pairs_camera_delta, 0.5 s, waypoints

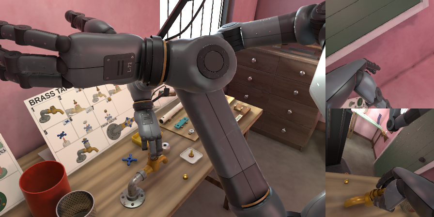R -31 135 856, -1 83 56, 26 54 -80, 25, tips 17 27 123, 25 68 125, 6 71 124, -13 41 59. L -158 -103 331, -86 -41 31, 49 -46 74, 96, tips 17 13 122, 29 -106 123, 6 -107 125, -18 -107 121. Base. Camera 721, 0 -84 -55

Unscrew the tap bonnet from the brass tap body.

R: position x=+3 y=+1 z=-3 rotation rx=-0.9 ry=+43.0 rz=+28.4 grip=+5 thumb thumb_x=+0 thumb_y=-4 thumb_z=+0 index index_x=+0 index_y=+3 index_z=+0 middle middle_x=+0 middle_y=+1 middle_z=+1 ring ring_x=+0 ring_y=-1 ring_z=+7 | L: position x=+0 y=+0 z=-1 rotation rx=+0.1 ry=+0.0 rz=+0.0 | base forward=+0 left=+0 turn_left=+0.0
